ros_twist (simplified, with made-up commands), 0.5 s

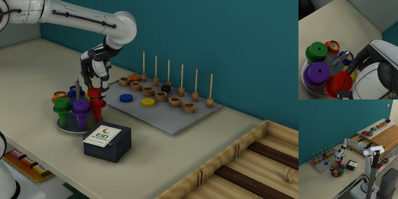R 523 54 148, 7 3 -100, 6 100 4, 27, tips 21 34 176, 22 101 178, 9 63 89, -14 61 80, -31 60 72. Base. Camera -351 -1011 779, 66 61 -44, 68 -73 0

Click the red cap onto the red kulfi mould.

twist: {linear: {x: -0.001, y: 0.001, z: -0.064}, angular: {x: -0.01, y: -0.01, z: 0.00}}
gripper: {position: 0.012}
thumb: {thumb_x: 0.000, thumb_y: 0.000, thumb_z: 0.000}
index: {index_x: 0.000, index_y: 0.000, index_z: 0.000}
middle: {middle_x: 0.000, middle_y: 0.000, middle_z: 0.000}
ring: {ring_x: 0.000, ring_y: 0.000, ring_z: 0.000}
little: {little_x: 0.000, little_y: 0.000, little_z: 0.000}
cmd_vel: {linear: {x: 0.000, y: 0.000}, angular: {z: 0.000}}
